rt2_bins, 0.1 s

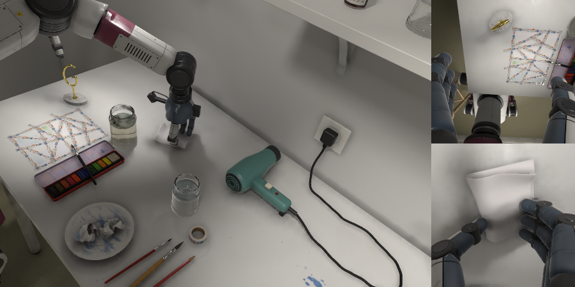R 721 -385 758, 4 2 -100, 88 48 5, 43, tips 0 -29 144, 23 31 147, 0 31 147, -23 29 147. L 526 -56 975, 0 0 -100, 0 -100 0, 126, tips 0 76 145, 23 -74 147, 0 -74 147, -23 -74 147. Camera 174 -947 1481, 58 45 -68, 69 -71 13

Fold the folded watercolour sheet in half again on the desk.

0 127 128 128 128 128 128 224 128 137 124 128 123 126 128 123 126 128 123 126 128 128 128 128 128 128 0 128 128 128 128 128 128 128 128 128 128 128 128
